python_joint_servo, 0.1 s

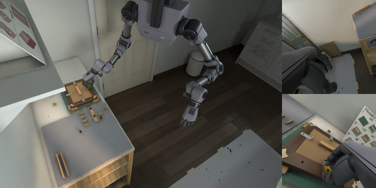R joints -20 15 100 -16 -53 55, 357 -416 63, 3 0 -100, 77 -64 2, 17, tips 15 30 124, 22 62 125, 5 63 125, -12 42 56, -28 40 51. L joints -20 42 122 25 -59 24, 401 401 202, 1 -1 -100, -100 1 -1, 34, tips 15 -23 124, 23 -71 125, 5 -71 125, -11 -40 66, -27 -38 60. Torso joints 709. Base. Camera 1126 389 1142, -63 -26 -73, -46 88 8
right.servo_j([-0.347, 0.263, 1.743, -0.284, -0.928, 0.965])
right.gripper.move(0.017)
right.move_thumb(0.015, 0.030, 0.124)
right.move_index(0.022, 0.062, 0.125)
right.move_middle(0.005, 0.063, 0.125)
right.move_ring(-0.012, 0.042, 0.056)
right.move_little(-0.028, 0.040, 0.051)
left.servo_j([-0.357, 0.735, 2.131, 0.436, -1.037, 0.421])
left.gripper.move(0.034)
left.move_thumb(0.015, -0.023, 0.124)
left.move_index(0.023, -0.071, 0.125)
left.move_middle(0.005, -0.071, 0.125)
left.move_ring(-0.011, -0.040, 0.066)
left.move_little(-0.027, -0.038, 0.060)
torso.move(0.709)
base.move(0.000, 0.000, 0.000)

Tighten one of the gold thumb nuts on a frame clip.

right.servo_j([-0.227, 0.139, 1.646, -0.527, -1.208, 1.358])
right.gripper.move(0.002)
right.move_thumb(0.016, 0.040, 0.121)
right.move_index(0.022, 0.057, 0.123)
right.move_middle(0.005, 0.057, 0.123)
right.move_ring(-0.012, 0.044, 0.056)
right.move_little(-0.027, 0.039, 0.051)
left.servo_j([-0.356, 0.735, 2.131, 0.438, -1.037, 0.420])
left.move_middle(0.005, -0.071, 0.124)
left.move_little(-0.027, -0.038, 0.059)
